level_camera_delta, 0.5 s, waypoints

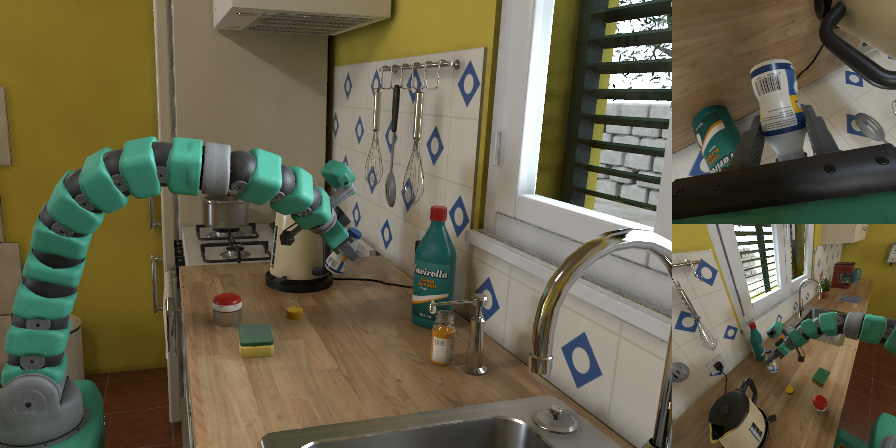R 33 335 1265, 43 63 64, -50 -42 76, 44. Camera 496, 1 22 98, 100 -3 0

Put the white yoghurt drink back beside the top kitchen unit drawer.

R567547587490454443490
